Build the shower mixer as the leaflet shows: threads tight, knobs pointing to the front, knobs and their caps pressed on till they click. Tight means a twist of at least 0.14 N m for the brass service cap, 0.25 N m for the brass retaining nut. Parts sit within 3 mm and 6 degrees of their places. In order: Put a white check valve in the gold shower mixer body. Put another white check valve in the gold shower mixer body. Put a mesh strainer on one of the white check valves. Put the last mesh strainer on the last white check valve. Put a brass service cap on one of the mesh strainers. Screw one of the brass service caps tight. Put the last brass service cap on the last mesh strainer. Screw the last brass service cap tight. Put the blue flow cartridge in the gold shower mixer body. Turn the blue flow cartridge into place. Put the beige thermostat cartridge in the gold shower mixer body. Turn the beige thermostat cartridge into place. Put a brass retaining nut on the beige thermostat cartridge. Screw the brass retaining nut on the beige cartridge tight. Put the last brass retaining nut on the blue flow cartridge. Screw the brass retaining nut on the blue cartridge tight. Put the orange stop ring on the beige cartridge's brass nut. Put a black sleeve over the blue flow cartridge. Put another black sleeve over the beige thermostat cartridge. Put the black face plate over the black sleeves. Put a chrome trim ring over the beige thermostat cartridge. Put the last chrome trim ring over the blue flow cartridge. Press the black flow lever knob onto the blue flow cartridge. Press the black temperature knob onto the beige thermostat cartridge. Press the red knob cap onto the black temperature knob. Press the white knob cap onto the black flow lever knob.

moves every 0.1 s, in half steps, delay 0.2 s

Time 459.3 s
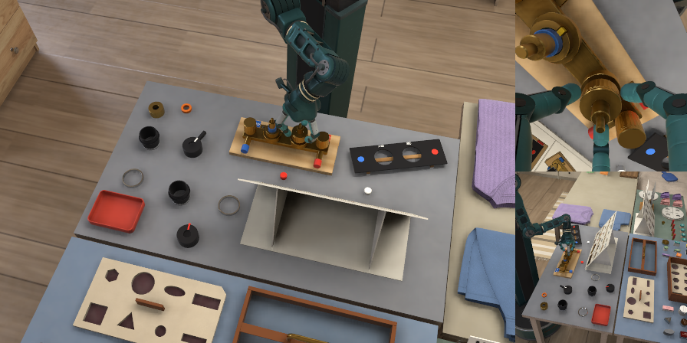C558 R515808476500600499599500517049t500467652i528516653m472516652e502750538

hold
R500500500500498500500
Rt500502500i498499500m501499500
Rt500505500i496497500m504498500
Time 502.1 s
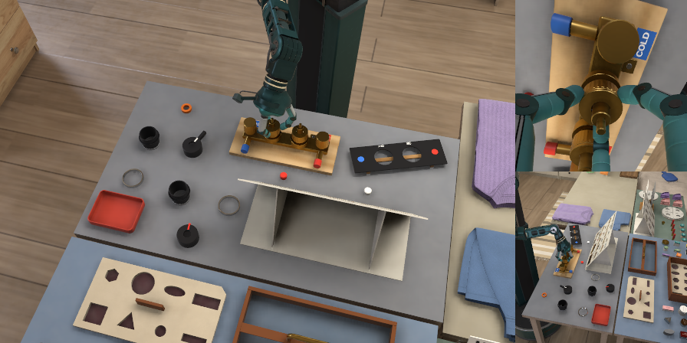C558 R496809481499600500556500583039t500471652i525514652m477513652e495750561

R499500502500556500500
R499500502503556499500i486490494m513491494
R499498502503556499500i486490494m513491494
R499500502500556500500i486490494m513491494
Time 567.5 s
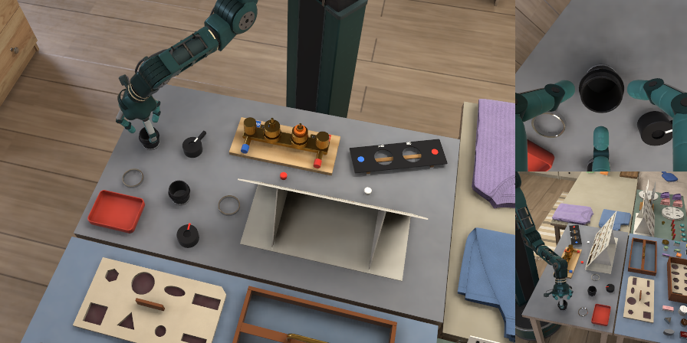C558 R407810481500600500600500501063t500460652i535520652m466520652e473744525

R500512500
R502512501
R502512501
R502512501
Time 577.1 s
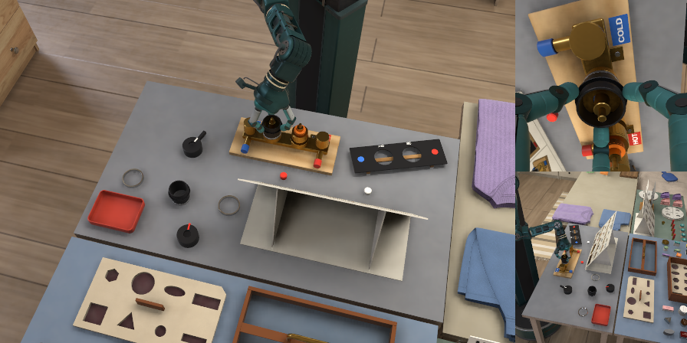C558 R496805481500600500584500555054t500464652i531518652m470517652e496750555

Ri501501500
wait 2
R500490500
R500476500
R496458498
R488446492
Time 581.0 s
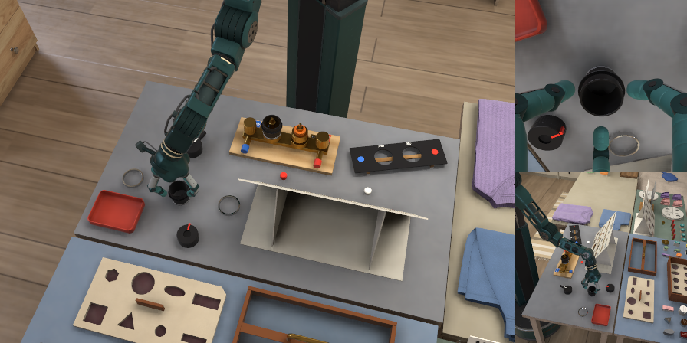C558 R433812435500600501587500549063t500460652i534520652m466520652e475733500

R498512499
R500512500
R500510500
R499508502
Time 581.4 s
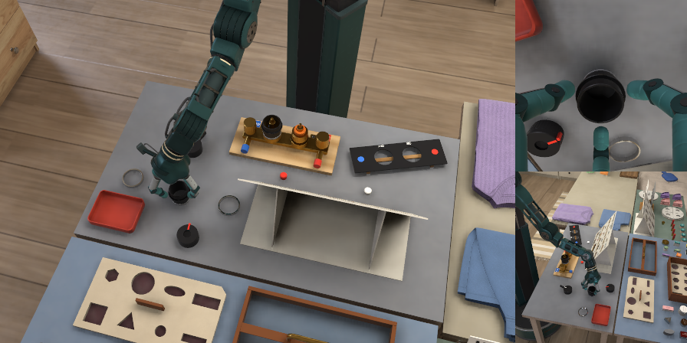C558 R432814435500600501587500549063t500460652i534520652m466520652e475733499

hold
hold
R500500500
hold
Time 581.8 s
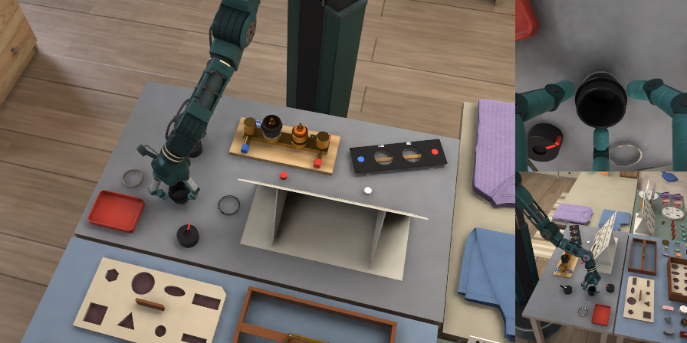C558 R432816435500600501587500549063t500460652i534520652m466520652e474732498

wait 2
Rt500502500i498499500m502499500
Rt500505500i496498500m504498500
hold
Rt500505500i496498500m504498500
Rt500504500i496498500m504498500
Rt500504500i496498500m504498500
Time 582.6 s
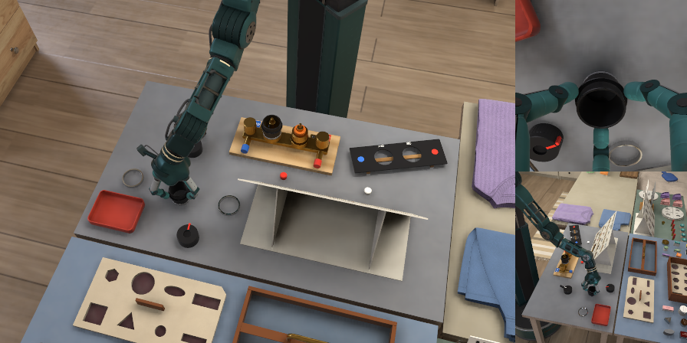C558 R432816435500600501587500549055t500465652i531518652m469518652e474732498

Rt500504500i496498500m504498500
Rt500500501i499500500m501500500
Rt500504499i495497498m505497498
Rt500508497i489494496m511494496
Rt500512496i486492495m514492495
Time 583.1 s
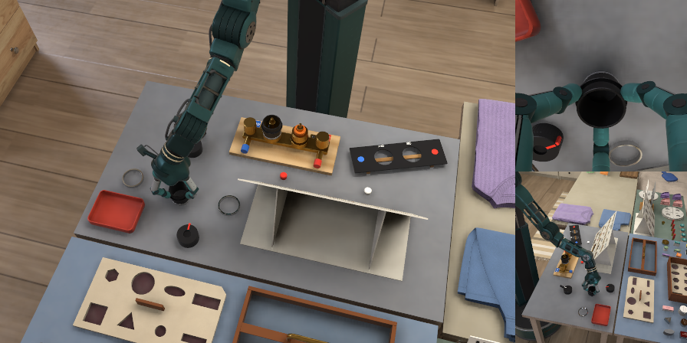C558 R432816435500600501587500549049t500468653i528516653m472516653e474732498

hold
hold
Rt500510496
hold
hold
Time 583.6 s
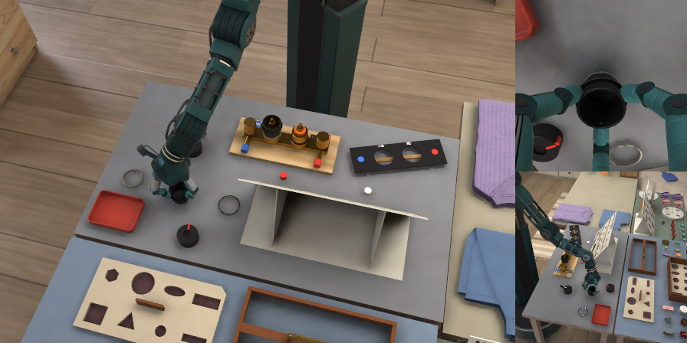C558 R432816435500600501587500549046t500469652i527516652m473516652e474732498

R498488499
R502476501
R520466510500498500500
R545462522500496500500
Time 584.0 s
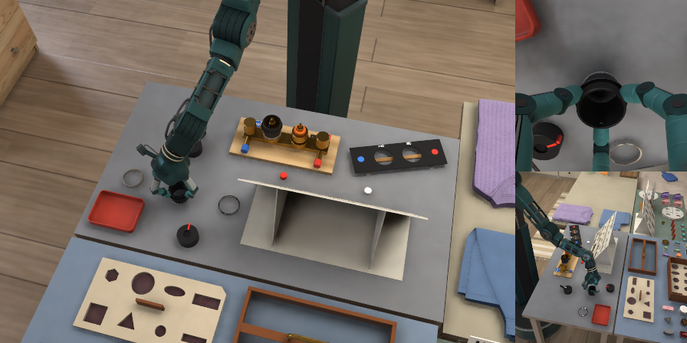C558 R432814435500600501587500549046t500469652i527516652m473516652e474732498

R564462532500494500500
R574466539500494500500
R577466543501494498500
R577466543501492498500
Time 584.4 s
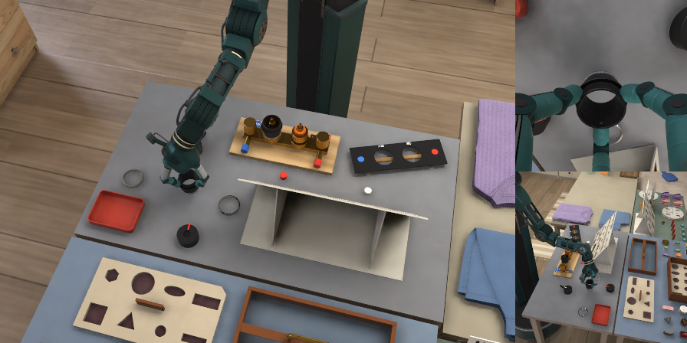C558 R442807440499600500586501552046t500469652i527516652m473516652e481740508

R577466543501492498500
R579466544501494498500
R578468541503494499500
R579470539503492499500
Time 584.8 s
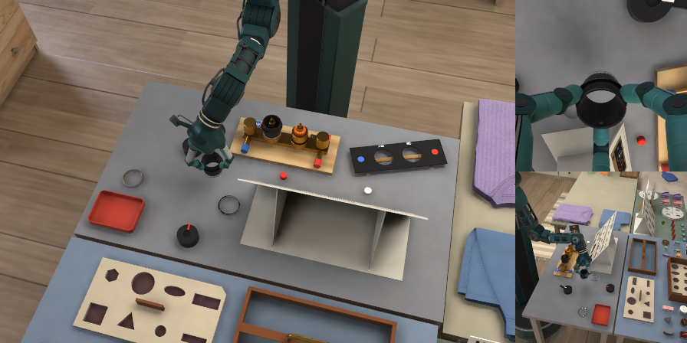C558 R458800449500600500583500556045t500469652i527516652m473516652e490747521

R581474538501492498500
R582478537501492498500
R582480537500490500500
R582482537500490500500
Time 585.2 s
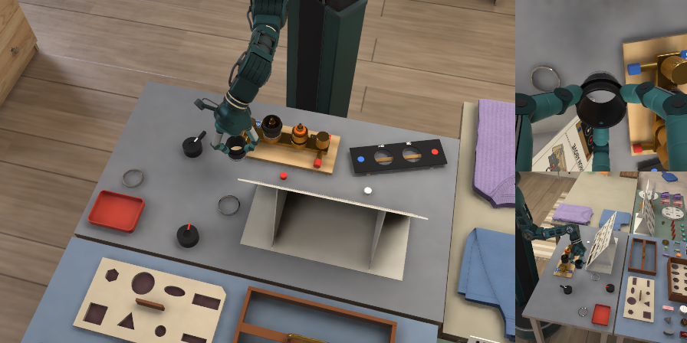C558 R474794458500600500580500560045t500469652i527516652m473516652e495749531

R583482539501492498500
R582480537501492498500
R581480534503490499500
R584484533503490499500
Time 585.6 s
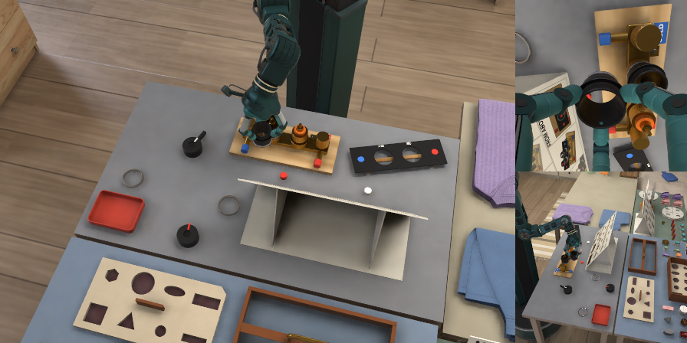C558 R491789466499600500576501565045t500469652i527516652m473516652e498751539

R584492533501492498500
R581502536501494498500
R560524528501494498500
R536542518
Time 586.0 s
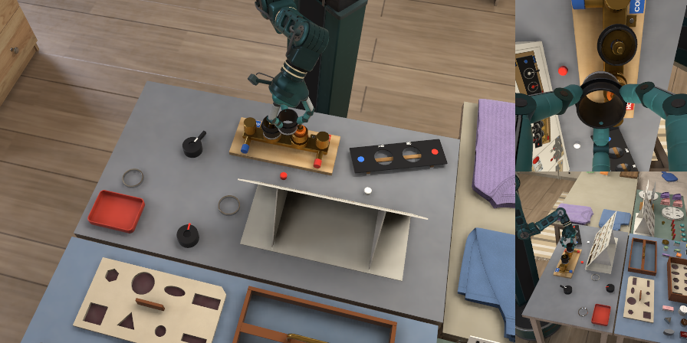C558 R508787473499600500572501570045t500469652i527515652m473516652e499751543

R514544507
R504532502
R501518498
R500506500
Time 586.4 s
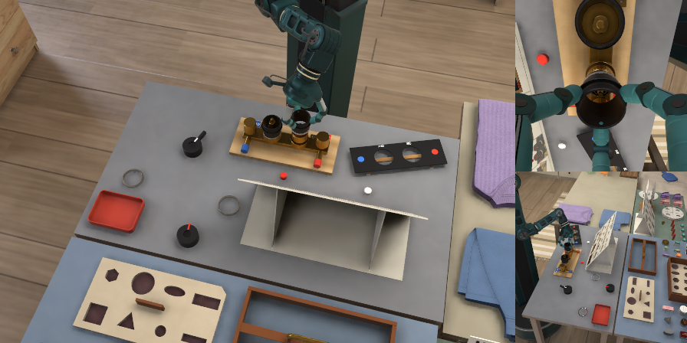C558 R515794476500600500570500571045t500469652i527515652m473516652e498751546

hold
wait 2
R498502499
R499504497
R501506498
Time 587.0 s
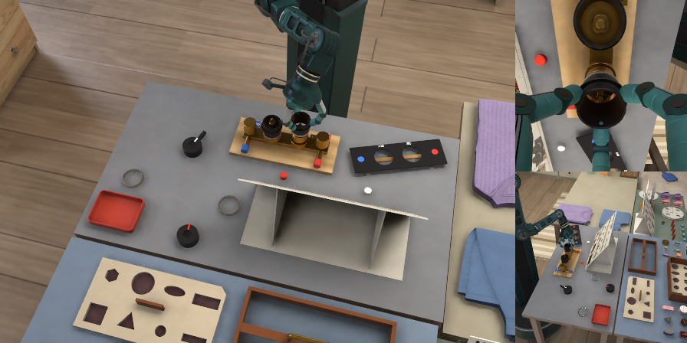C558 R515795476500600500570500571045t500469652i527515652m473516652e498751546

R502508501
R500510500
R500510500
R500510500
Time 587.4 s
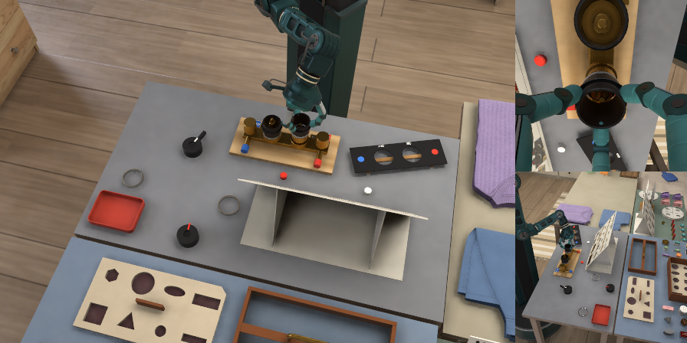C558 R515797476500600500570500571045t500469652i527515652m473516652e498751546

R500510500
R500510500
R500510500
R502510501
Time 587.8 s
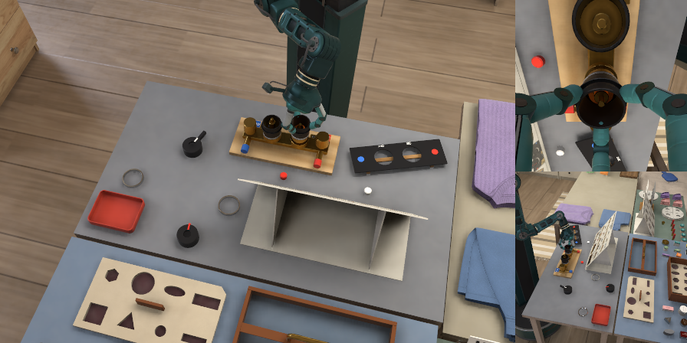C558 R515799476500600500570500571045t500469652i527515652m473516652e498751546

R502510501
R500510500
R500510500
R500510500
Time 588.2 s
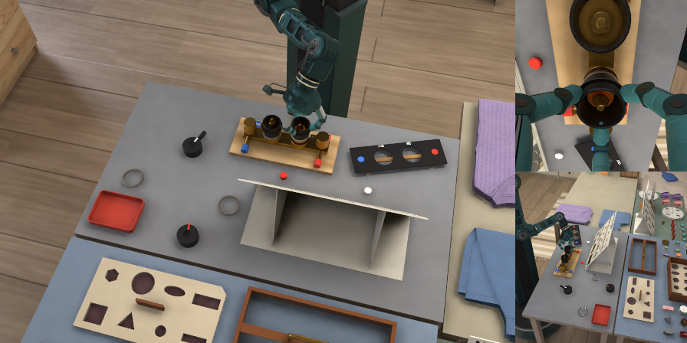C558 R515801476500600500570500571045t500469652i527515652m473516652e498751547

R500510500
R500510500
R500508500
R500508500
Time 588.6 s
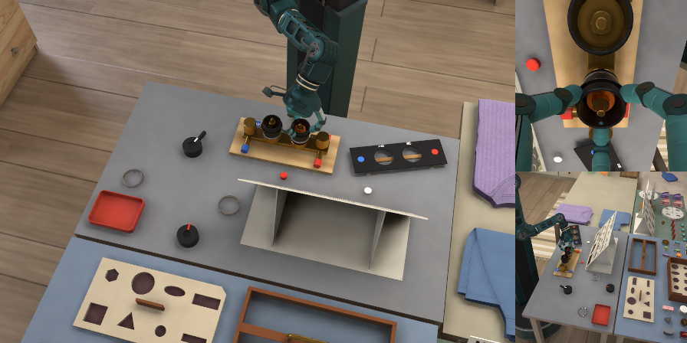C558 R515803476500600500570500571045t500469652i527515652m473516652e497751547

R500510500
hold
R500500500
hold
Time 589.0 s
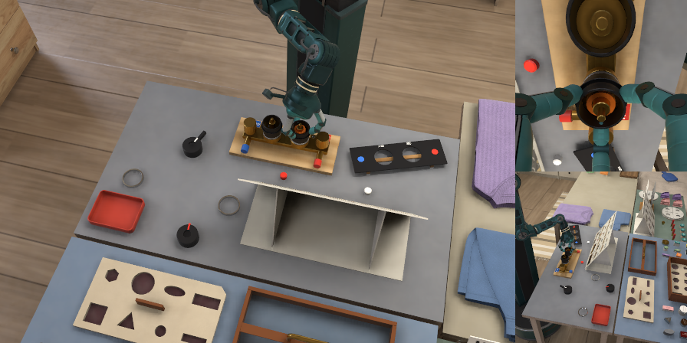C558 R515805476500600500570500571045t500469652i527516652m473516652e497751547

hold
hold
hold
hold
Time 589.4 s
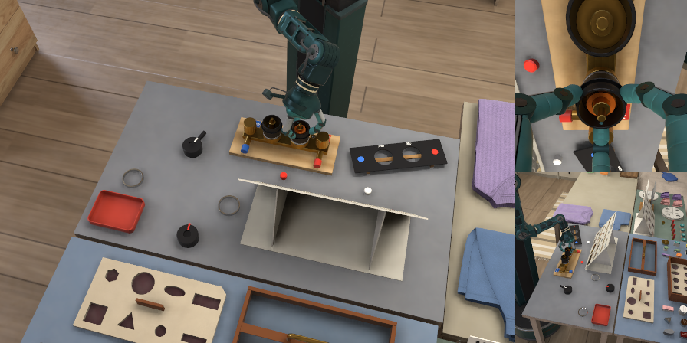C558 R515805476500600500570500571045t500469652i527515652m473516652e497751547

hold
R497500501
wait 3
Rt500505499i493496498m507496498
Rt500499500i499500500m501500500
Ri501500500m499500500
Rt500499500i502501500m499501500
Rt500498500i502501500m498501500
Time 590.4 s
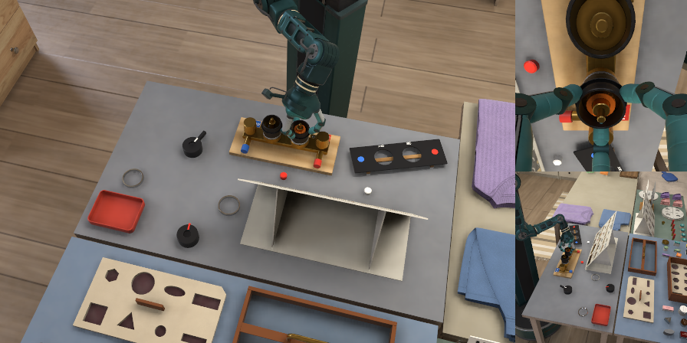C558 R515805476500600500570500571047t500468652i527516652m472516652e497751547

Rt500497500i502501500m498501500
Rt500496500i503502500m497502500
hold
Rm498501500
Rt500499500
Ri501501500
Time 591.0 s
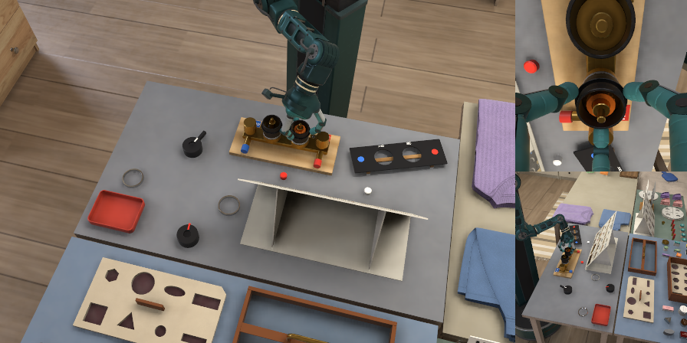C558 R515805476500600500570500571056t500463652i531518652m469518652e497751547

hold
Rm499500500
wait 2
R500488500
R503474499500498500500
R507456499500496500500
R516446499500492500500t500497500i503502500m497502500
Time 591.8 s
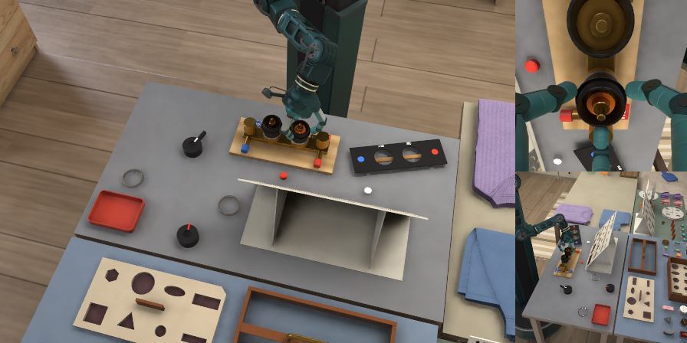C558 R515803476500600500570500571059t500463652i533519652m468519652e497751547

R540456496500482500500t500494500i505503500m495503500
R567476491500472500500t500497500i502501500m497501500
R585492487502466501500t500493500i505503500m494503500
R589498487502466501500t500497500i503501500m497502500
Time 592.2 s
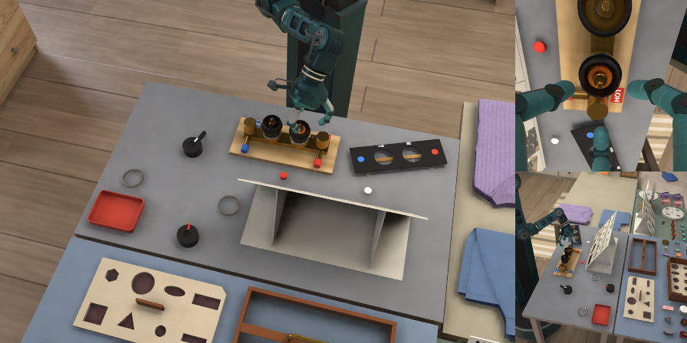C558 R521794476500600500563500578066t500459652i536521652m465520652e498751545

R589506487501468498500t500492500i507504500m493504500
R589516488499468497500t500498500i503502500m498501500
R586524489499470497500t500493500i506504500m494503500
R585530491501470498500t500498500i502501500m498501500
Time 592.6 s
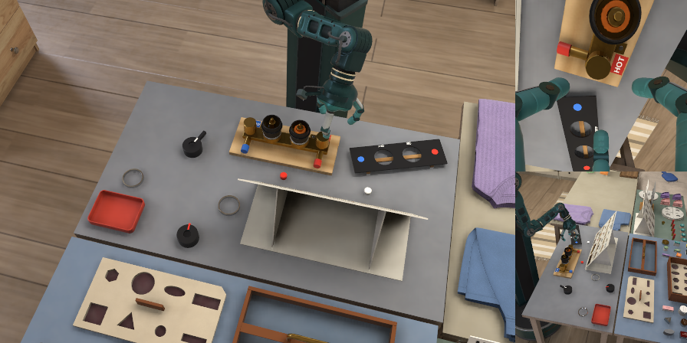C558 R539794473499600501543500590077t500453652i540523652m460523652e504750539

R586530489501470498500t500493500i507504500m493504500
R586528489500470500500t500498500i502501500m498501500
R586526489498472499500t500493500i506504500m494504500
R586526489499472497500t500498500i502501500m498501500
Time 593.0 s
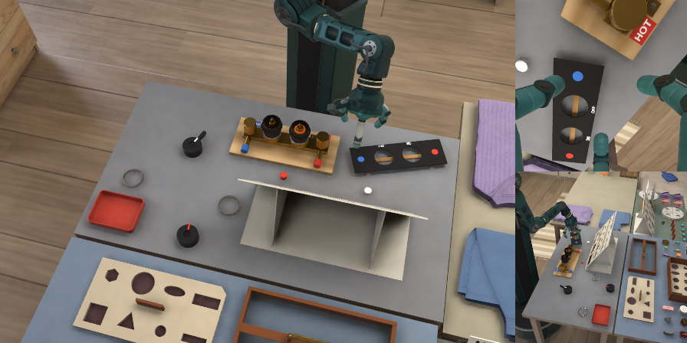C558 R557800471499600501522499598088t500448652i545526652m455526653e512749533

R585530491499470497500t500493500i506504500m493504500
R580534493501470498500t500490500i510506500m490506500
R564546492501476498500t500485500i514508500m486508500
R548554493499484497500t500484500i514508500m486508500
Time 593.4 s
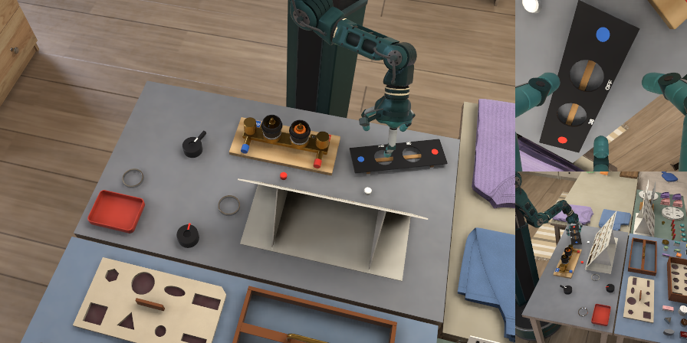C558 R575807469499600501501499600099t500442652i550529653m450529653e522745527

R524550496498490499500i510506500
R509534500
R500516500
hold
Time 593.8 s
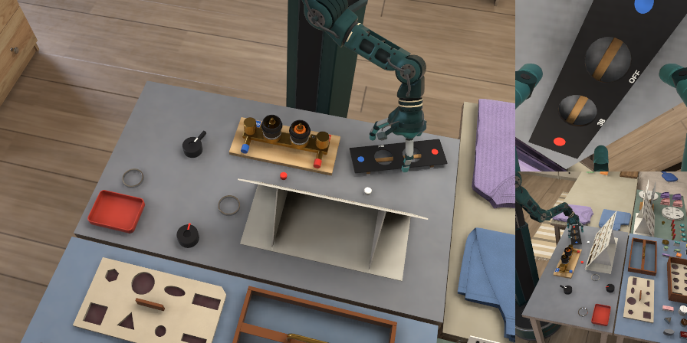C558 R584817468499600501489499599134t500425652i565538653m435537653e531740523

R497500501
hold
R500502500
R500504500
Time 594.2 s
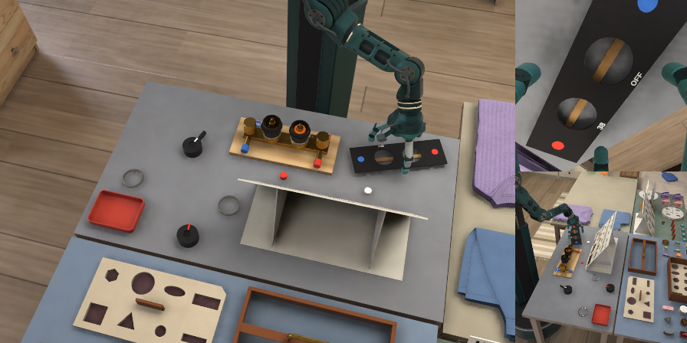C558 R584818468499600500490500599136t500424652i566538653m434538653e531740522

R499506502
R498508504
R498512504
R499512502
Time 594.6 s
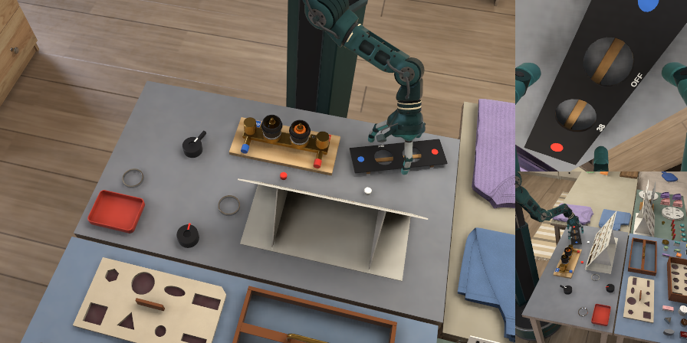C558 R584819468499600500490500599136t500424652i566538653m434538653e531740522

R499512502
R500510500
R500510500
R500508500
